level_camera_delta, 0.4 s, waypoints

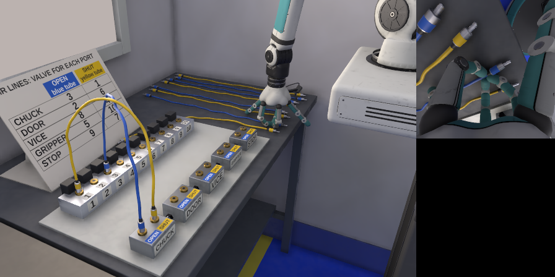R 224 582 1178, 0 100 0, -47 0 -88, 5, tips 0 -10 134, 113 -37 129, 6 8 134, -7 9 134, -112 -36 130. Base. Camera 1442, 0 47 88, 100 1 0

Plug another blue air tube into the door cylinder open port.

R501497500500500500495t500511491i491503508m494492492r507491492l509503507 B500500500
